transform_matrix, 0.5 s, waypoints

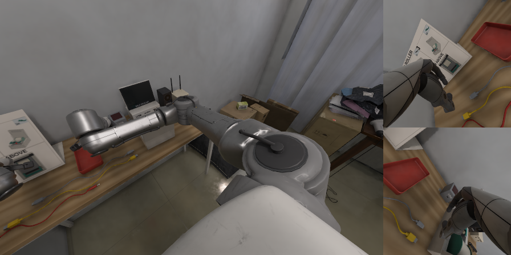R 667 -72 993, 0 -37 -93, 100 0 0, 14, tips 16 30 122, 18 72 124, 7 47 80, -11 43 71. L 679 288 996, 0 37 -93, -100 0 0, 13, tips 16 -30 122, 18 -72 124, 7 -47 80, -11 -44 71. Base. Head -42 44. Camera 118 -54 1463, 53 -48 -70, -67 -74 0
right matrix: 0.002 1.000 0.001 0.667 0.928 -0.001 -0.372 -0.072 -0.372 0.001 -0.928 0.993; gripper: 0.014; thumb: 0.016 0.030 0.122; index: 0.018 0.072 0.124; middle: 0.007 0.047 0.080; ring: -0.011 0.043 0.071
left matrix: 0.001 -1.000 -0.003 0.679 -0.929 -0.002 0.369 0.288 -0.369 0.002 -0.929 0.996; gripper: 0.013; thumb: 0.016 -0.030 0.122; index: 0.018 -0.072 0.124; middle: 0.007 -0.047 0.080; ring: -0.011 -0.044 0.071
base: 0.000 0.000 0.000
head: -0.733 0.768

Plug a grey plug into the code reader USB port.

right matrix: 0.014 1.000 -0.007 0.662 0.927 -0.016 -0.375 -0.083 -0.375 -0.001 -0.927 0.920; thumb: 0.017 0.030 0.122; middle: 0.007 0.048 0.080
left matrix: -0.025 -1.000 0.009 0.677 -0.927 0.026 0.373 0.295 -0.373 0.001 -0.928 0.920; index: 0.017 -0.072 0.123
